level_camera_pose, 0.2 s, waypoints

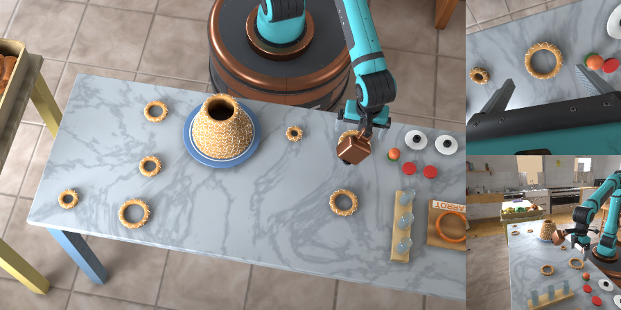R 346 1529 808, 0 100 0, 98 0 -19, 110. Camera 1620, -1 90 43, 100 1 0
R587882452500600500598500481110

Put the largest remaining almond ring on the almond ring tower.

R586891452500600500598500480110
